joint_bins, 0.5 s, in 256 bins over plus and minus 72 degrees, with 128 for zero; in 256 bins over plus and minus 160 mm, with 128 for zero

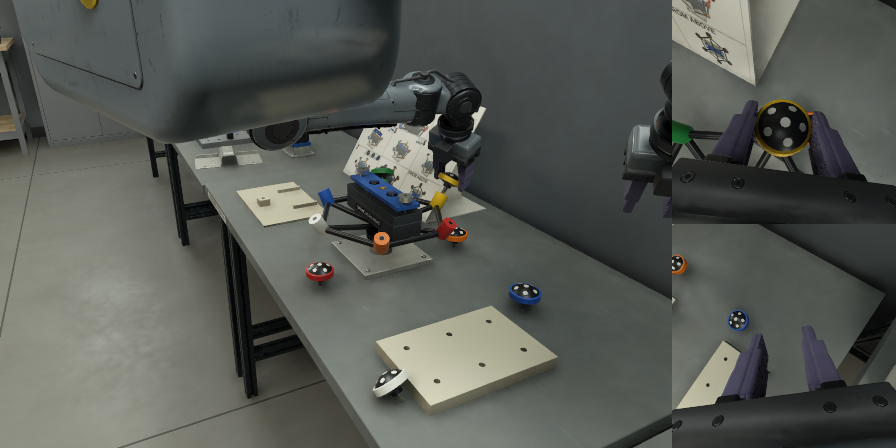R joints 78 56 -94 116 -46 -28 -70, 530 -186 266, 51 26 -82, 45 -89 0, 36. L joints 36 9 -23 63 -10 -78 -150, 679 236 149, 34 22 -91, 8 -98 -20, 52. Torso joints 560. Base. Camera -193 -383 531, 59 68 -43, 75 -66 0

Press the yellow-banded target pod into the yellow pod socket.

128 128 128 128 128 128 128 98 126 129 128 129 128 129 129 114 128 128 128 128
